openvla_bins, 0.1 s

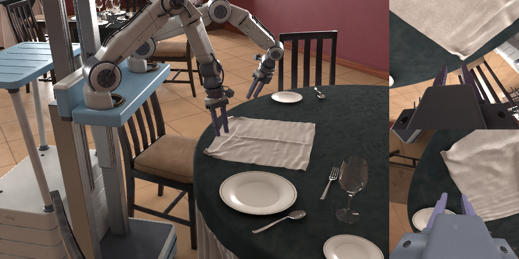R 104 7 1629, 19 95 26, 82 -30 50, 30. L 258 -152 1927, -31 72 63, -82 13 -55, 30. Camera 839, -4 -90 -44

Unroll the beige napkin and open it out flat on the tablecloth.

134 126 125 132 139 136 97 132 125 126 123 142 132 95
